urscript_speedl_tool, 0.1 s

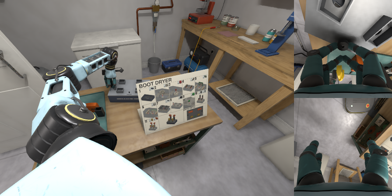R 414 289 -9, 0 100 0, -74 0 67, 112, tips 19 -66 131, 19 66 131, -19 66 131, -19 -66 131. L -263 505 571, -22 96 -14, 52 0 -86, 21, tips 18 18 130, 19 -19 130, -19 -5 129, -19 5 129. Base. Head 42 48. Camera 603, 0 74 67, 100 0 0

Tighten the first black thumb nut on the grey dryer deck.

speedl(in_tool([0.000, 0.000, 0.000, 0.00, 0.00, 0.00]), a=5) # right
rq_move(0) # right
set_thumb([0.000, 0.000, 0.000]) # right
set_index([0.000, 0.000, 0.000]) # right
set_middle([0.000, 0.000, 0.000]) # right
set_ring([0.000, 0.000, 0.000]) # right
speedl(in_tool([0.002, -0.011, 0.004, 0.22, 0.01, 0.69]), a=5) # left
rq_move(242) # left
set_thumb([0.000, 0.000, 0.000]) # left
set_index([0.000, 0.000, 0.000]) # left
set_middle([0.000, 0.000, 0.000]) # left
set_ring([0.000, 0.000, 0.000]) # left
set_base([0.000, 0.000, 0.00])
set_head([0.00, 0.00])
